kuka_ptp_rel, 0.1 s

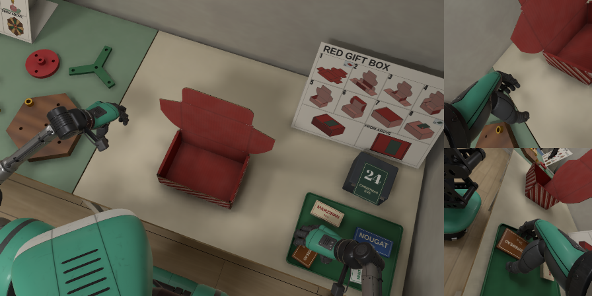R joints 38 103 -51 105 138 -57 -90, 379 -413 26, 0 -1 -100, 28 96 -1, 71, tips 15 4 124, 21 90 125, 4 90 125, -12 91 122, -28 92 108. L joints 37 56 -14 128 56 -87 25, 487 230 132, 0 0 -100, -96 28 0, 62, tips 15 -9 125, 21 -85 126, 4 -86 125, -13 -86 122, -27 -88 109. Torso joints 180. Base. Camera 91 -219 1226, 38 12 -92, 34 -94 2

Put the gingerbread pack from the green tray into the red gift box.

R: PTP_REL {A1 -0.12, A2 -0.27, A3 -0.15, A4 -0.11, A5 -0.16, A6 0.24, A7 -0.10}
R: GRIP(71.0)
L: GRIP(62.1)
